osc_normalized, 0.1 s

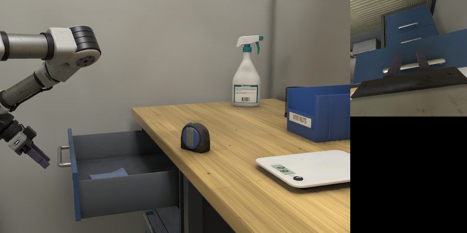R 449 315 87, 65 0 -76, 0 100 0, 40. Camera 514 -952 476, 26 94 -21, 96 -27 -2

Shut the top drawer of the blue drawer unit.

[0.062, -0.004, -0.002, 0.000, 0.000, 0.000, 0.27]
